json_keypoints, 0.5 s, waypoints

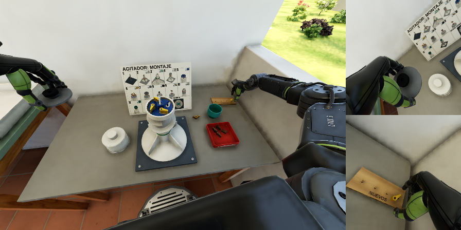R 581 -581 53, 0 1 -100, 95 -32 -1, 32, tips 15 14 125, 15 80 126, 6 43 74, -10 40 66, -21 39 59. L 435 256 360, 0 0 -100, -98 17 0, 80, tips 15 -3 125, 20 -99 126, 5 -97 126, -12 -94 121, -28 -95 107. Camera 97 -20 581, 62 -16 -77, -25 -97 0
{"right": {"points": [581.7, -582.1, 173.0, 556.4, -573.0, 53.1, 606.1, -589.8, 52.8], "thumb": [15.1, 14.1, 124.5], "index": [15.3, 79.6, 125.6], "middle": [6.3, 43.4, 74.2], "ring": [-9.7, 40.1, 66.2], "little": [-21.4, 39.2, 59.5]}, "left": {"points": [435.6, 256.4, 480.5, 386.2, 264.6, 360.5, 484.7, 247.3, 360.5], "thumb": [15.3, -2.6, 124.9], "index": [20.2, -98.6, 126.4], "middle": [4.6, -96.7, 125.5], "ring": [-12.4, -93.7, 121.5], "little": [-28.1, -94.9, 107.1]}}

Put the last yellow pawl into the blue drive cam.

{"right": {"points": [583.8, -587.9, 137.7, 558.5, -579.9, 17.7, 608.9, -596.3, 17.7], "thumb": [15.2, 14.1, 124.6], "middle": [6.3, 43.5, 74.3], "ring": [-9.7, 40.1, 66.3], "little": [-21.2, 39.2, 59.5]}, "left": {"points": [435.3, 256.4, 480.6, 393.1, 263.3, 360.6, 477.1, 248.5, 360.5], "thumb": [16.1, -24.7, 124.5], "index": [19.3, -89.6, 128.5], "middle": [5.9, -85.7, 125.5], "ring": [-12.4, -93.5, 121.5], "little": [-28.1, -95.8, 107.2]}}
